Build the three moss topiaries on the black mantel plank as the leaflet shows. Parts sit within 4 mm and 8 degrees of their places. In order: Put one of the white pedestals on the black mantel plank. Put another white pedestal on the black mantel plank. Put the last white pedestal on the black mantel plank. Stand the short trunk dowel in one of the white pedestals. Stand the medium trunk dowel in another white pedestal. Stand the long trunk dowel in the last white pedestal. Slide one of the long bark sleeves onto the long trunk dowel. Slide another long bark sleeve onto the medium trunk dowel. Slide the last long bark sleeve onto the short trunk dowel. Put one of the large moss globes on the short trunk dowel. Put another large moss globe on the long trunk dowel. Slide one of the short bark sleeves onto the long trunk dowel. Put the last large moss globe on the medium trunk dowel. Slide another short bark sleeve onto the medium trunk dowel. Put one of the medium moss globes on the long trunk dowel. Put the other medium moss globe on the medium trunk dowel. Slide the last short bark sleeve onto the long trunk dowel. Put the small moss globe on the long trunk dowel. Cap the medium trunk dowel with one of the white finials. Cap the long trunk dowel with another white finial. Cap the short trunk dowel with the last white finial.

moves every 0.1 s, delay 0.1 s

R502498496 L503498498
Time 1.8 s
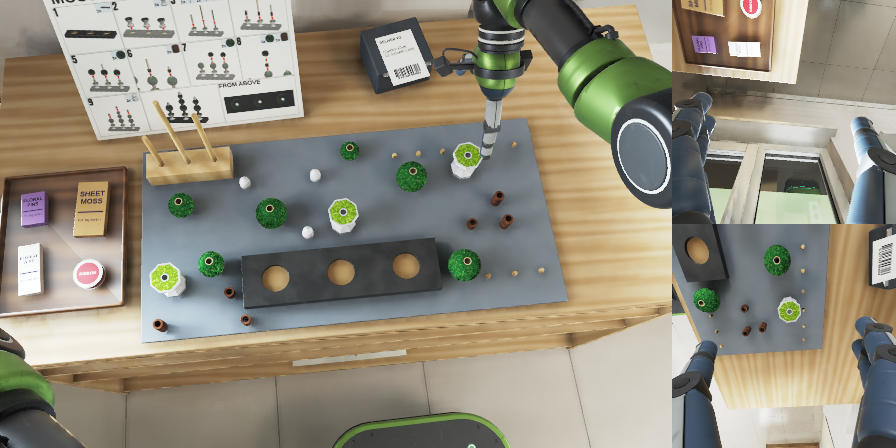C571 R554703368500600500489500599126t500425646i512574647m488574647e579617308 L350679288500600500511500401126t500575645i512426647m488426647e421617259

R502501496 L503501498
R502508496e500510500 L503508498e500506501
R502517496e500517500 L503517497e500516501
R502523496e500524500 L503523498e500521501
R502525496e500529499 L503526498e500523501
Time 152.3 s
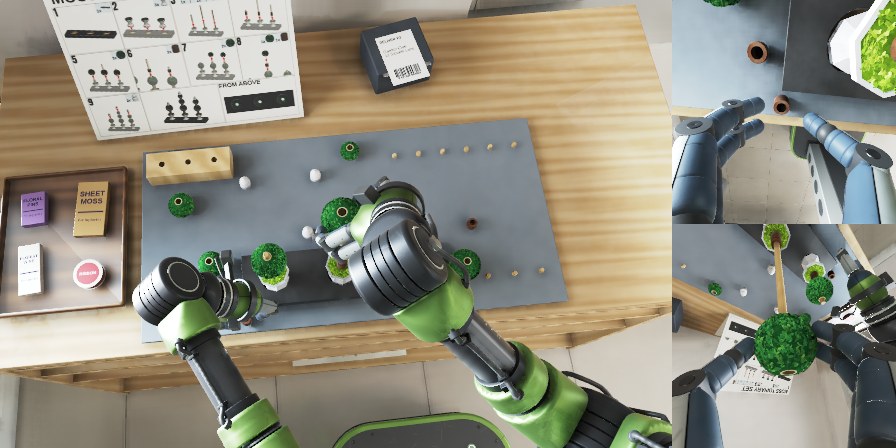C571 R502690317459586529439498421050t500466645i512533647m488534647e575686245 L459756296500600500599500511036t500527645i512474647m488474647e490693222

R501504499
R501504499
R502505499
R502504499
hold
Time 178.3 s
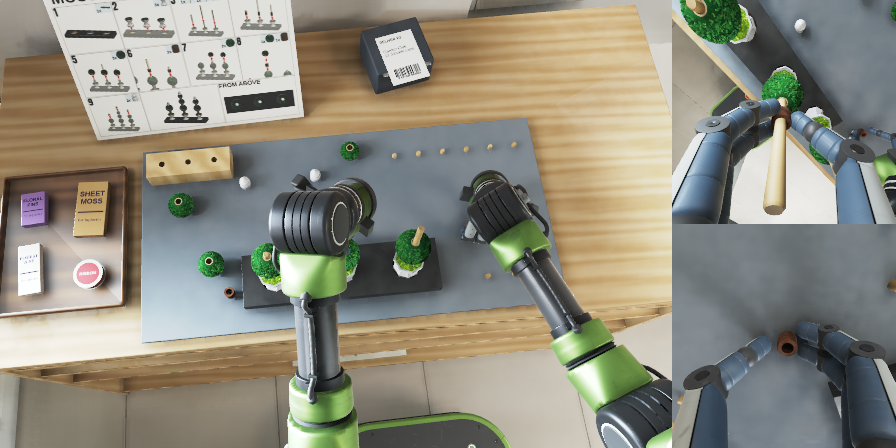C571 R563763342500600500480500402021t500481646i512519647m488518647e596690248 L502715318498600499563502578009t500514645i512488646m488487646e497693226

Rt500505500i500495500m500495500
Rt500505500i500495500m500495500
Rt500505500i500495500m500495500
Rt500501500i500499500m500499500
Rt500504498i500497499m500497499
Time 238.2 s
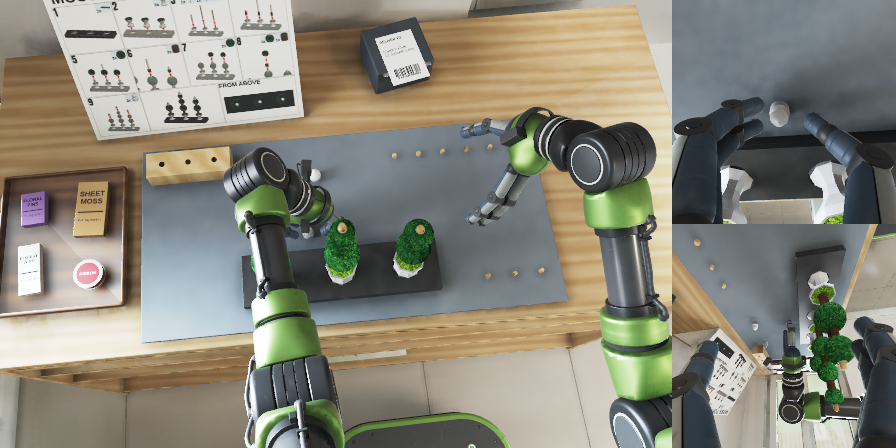C571 R554710343450586497506500400126t500426645i512573646m488572647e601693248 L487760337500600500600500493038t500528645i512473647m488473646e487685256

R526520512501496500500 L500503499
R519515508 L500501499
R512509505500499500500
R506504501 L500500498
hold
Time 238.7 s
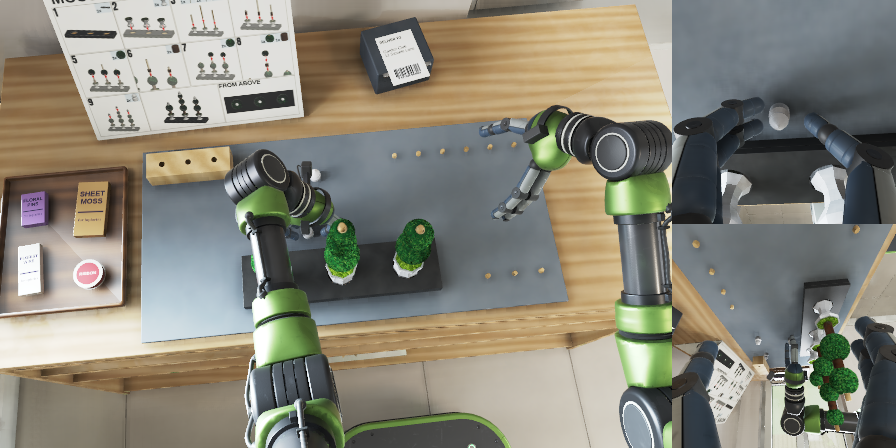C571 R563718348450586495510500401126t500426645i512573646m488573647e604693250 L487762337500600500600500493038t500528645i512473647m488473646e487685256

hold
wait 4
R499499499
hold
hold
hold
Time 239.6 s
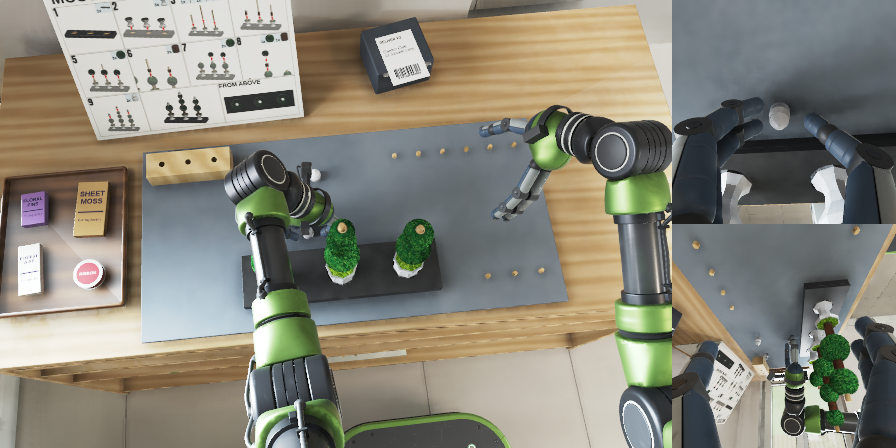C571 R563718347450586495510500401126t500426645i512573646m488573647e604693250 L486762337500600500600500493038t500528645i512473647m488473646e487685256

L500499499
L499499499t500496500i500505500m500504500
Lt500495500i500506500m500505500
Lt500495500
Lt500495500i500506500m500505500
Lt500495500i500506500m500505500
Lt500495500i500506500m500505500
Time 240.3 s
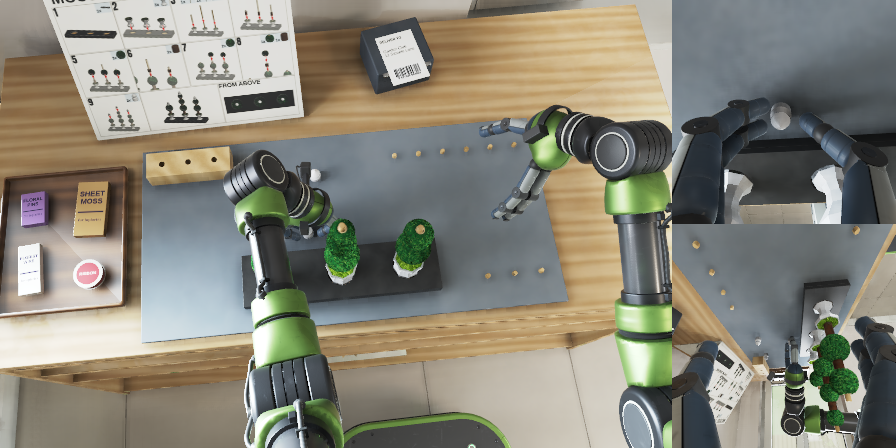C571 R563718347450586495510500401126t500426645i512573646m488573647e604693250 L486762337500600500600500493026t500522645i512480647m488479646e487685256

Lt500495500i500506500m500505500
Lt500495500i500506500m500505500
Lt500495500i500506500m500505500
Lt500495500i500506499m500505500
Lt500501500i500501499m500505500
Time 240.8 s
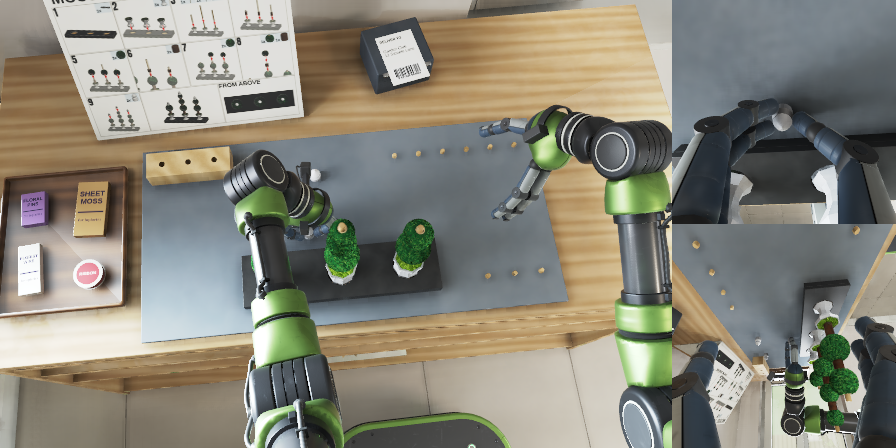C571 R563718347450586495510500401126t500426645i512573646m488573647e604693250 L486762337500600500600500493013t500516646i512487647m488485647e487685256

Lt500498499i500503499m500501500
Lt500494498i500506498m500503499
Lt500491497i500507498m500503498
Lt500493497i500505498
Li500505498
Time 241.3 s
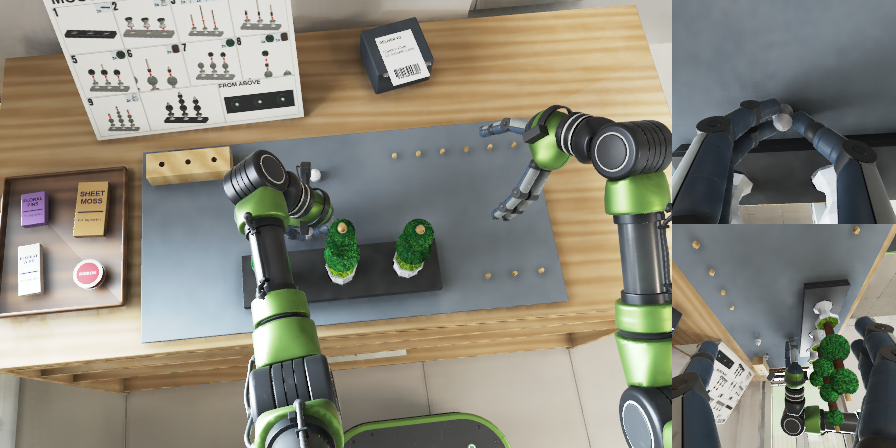C571 R563718347450586495510500401126t500426645i512573646m488573647e604693250 L486762337500600500600500493011t500515646i512489647m488487647e487685256

Lt500494498
Lm500505498
hold
hold
hold
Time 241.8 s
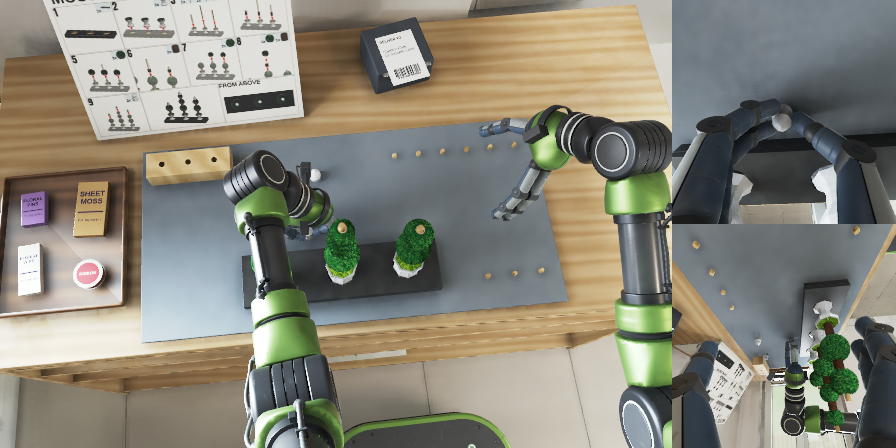C571 R563718347450586495510500401126t500426645i512573646m488573647e604693250 L486762337500600500600500493010t500515645i512489647m488486646e487685256

L500494499i500506498
L500488499t500493498
L500481499
L501474499500499500500
L505462502500497500500
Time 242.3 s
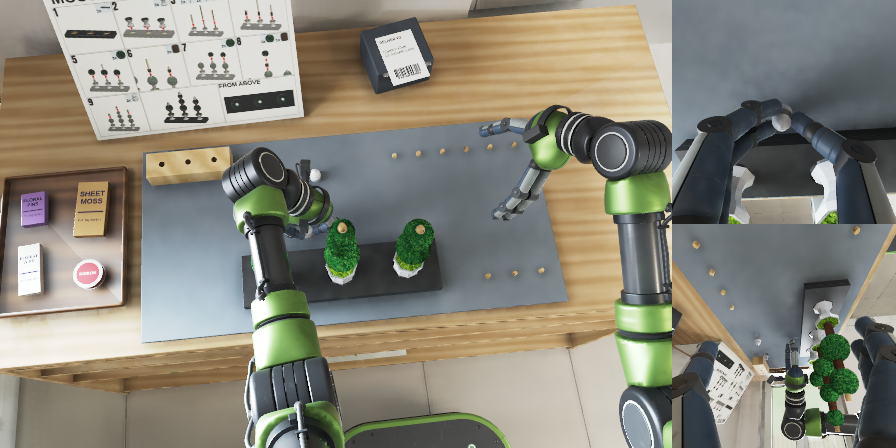C571 R563718348450586495510500401126t500426645i512573646m488573647e604693250 L486758337500600500600500493009t500514645i512489647m488486646e487685255

L508451504500495500500
L511445506499494500500
L512443507499494500500t500493497m500507498
L513443507500494500500
L514444505500493500500
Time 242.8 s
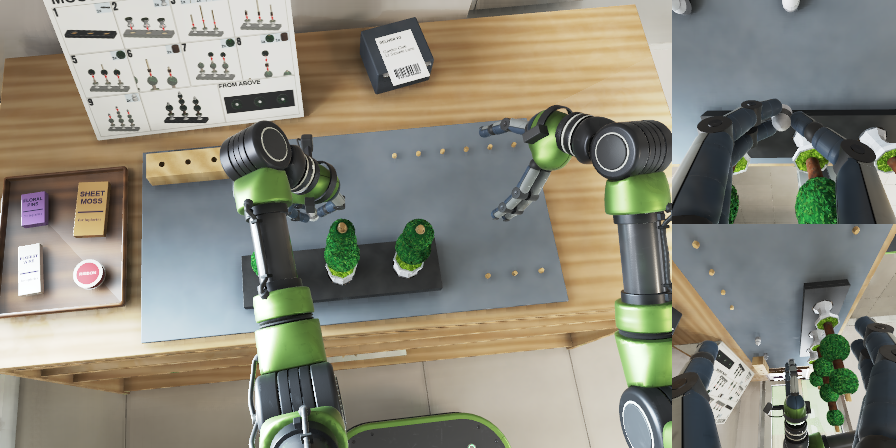C571 R563718347450586495510500401126t500426645i512573646m488573647e604693250 L490737339500600500600500500009t500514645i512489647m488486646e489686254

L520447501500491500500
L528450497500488499500
L536456494500485499500
L542460492500484500500
L545463490499483500500
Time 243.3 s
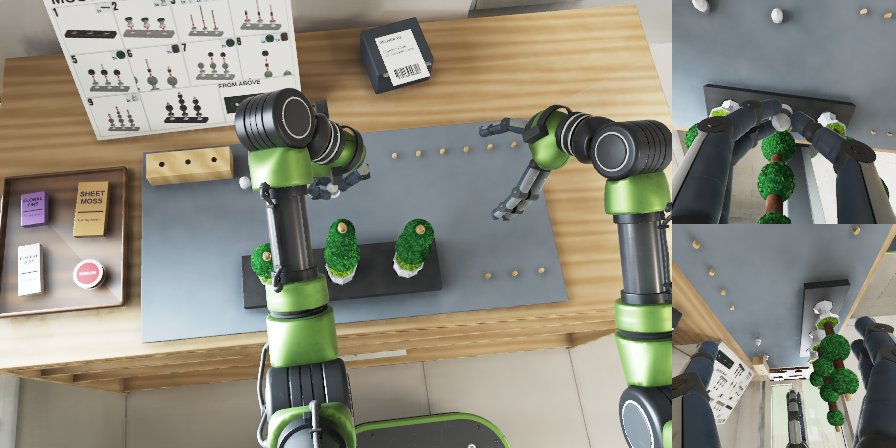C571 R563718347450586495510500401126t500426645i512573646m488573647e604693250 L502712340500600500598500519009t500514645i512489647m488486647e494686255

L546466488500483500500t500495498i500503499m500505498
L545472480500483500500
L544478472501484500500
L539488466501486501500
R500499499 L533496465501489501500
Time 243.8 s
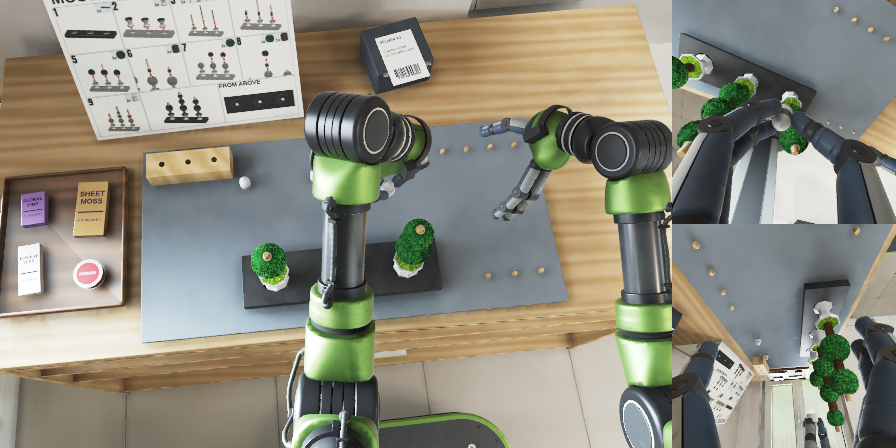C571 R563718348450586495510500401126t500426645i512573646m488573647e604693250 L522699332499600501590501544009t500514645i512489647m488486646e501689249

L523503471500493501500
L514506479
L508507488500498500500
L504506492
L502503496500500500500
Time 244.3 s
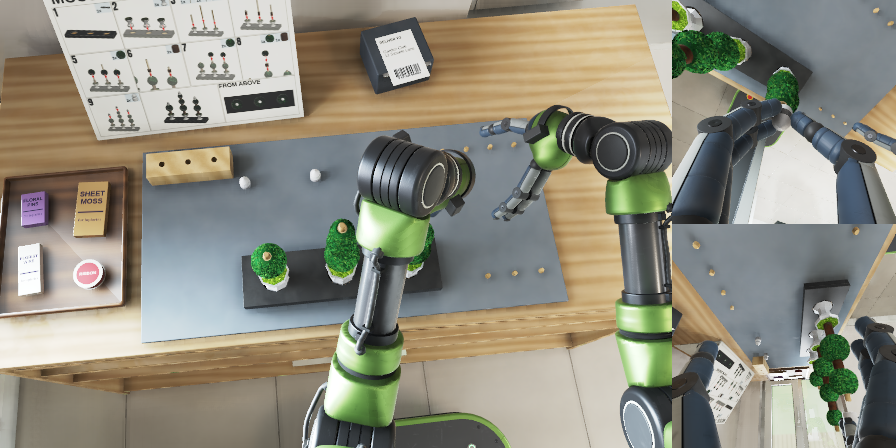C571 R563718348450586495510500401126t500426645i512573646m488573647e604693250 L531700322498600501585502552009t500514645i512489647m488486646e503692241

hold
hold
hold
L499502499499500502500
L499504499498500505500
L499504499498500505500
